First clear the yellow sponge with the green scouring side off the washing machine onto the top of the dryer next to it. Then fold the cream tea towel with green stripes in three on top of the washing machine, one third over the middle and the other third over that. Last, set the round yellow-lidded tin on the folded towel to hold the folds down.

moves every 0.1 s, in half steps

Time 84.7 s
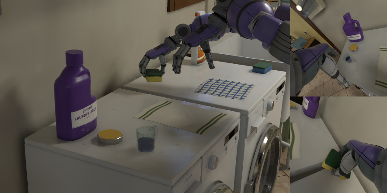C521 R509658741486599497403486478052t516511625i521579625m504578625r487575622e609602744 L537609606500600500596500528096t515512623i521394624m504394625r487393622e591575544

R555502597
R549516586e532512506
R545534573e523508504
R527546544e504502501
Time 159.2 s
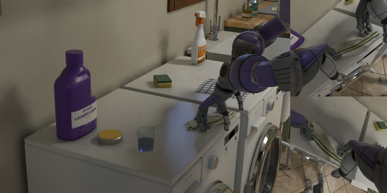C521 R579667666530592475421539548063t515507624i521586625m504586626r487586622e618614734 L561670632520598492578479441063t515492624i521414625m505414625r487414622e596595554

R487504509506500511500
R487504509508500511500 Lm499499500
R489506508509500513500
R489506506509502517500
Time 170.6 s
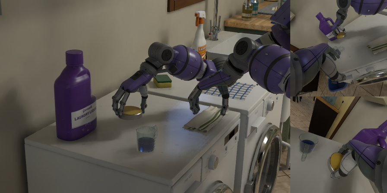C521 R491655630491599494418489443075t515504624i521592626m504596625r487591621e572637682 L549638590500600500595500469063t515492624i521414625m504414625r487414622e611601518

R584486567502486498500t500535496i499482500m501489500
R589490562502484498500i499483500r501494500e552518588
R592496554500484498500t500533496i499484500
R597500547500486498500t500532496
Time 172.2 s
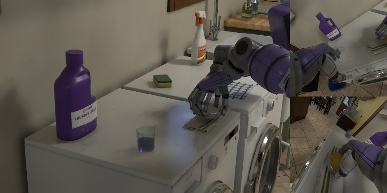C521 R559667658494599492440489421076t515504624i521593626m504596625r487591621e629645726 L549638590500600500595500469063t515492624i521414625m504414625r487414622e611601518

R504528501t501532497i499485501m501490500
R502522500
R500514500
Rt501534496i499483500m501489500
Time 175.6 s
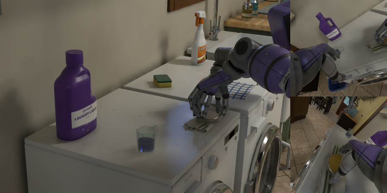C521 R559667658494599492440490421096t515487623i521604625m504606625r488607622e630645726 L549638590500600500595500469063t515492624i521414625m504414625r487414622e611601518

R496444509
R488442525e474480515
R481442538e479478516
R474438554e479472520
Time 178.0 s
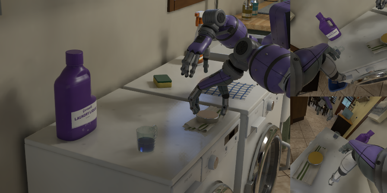C521 R549637681494599492440490421096t515487623i521604625m504606625r488607622e618631735 L549638590500600500595500469063t515492624i521414625m504414625r487414622e611601518

done
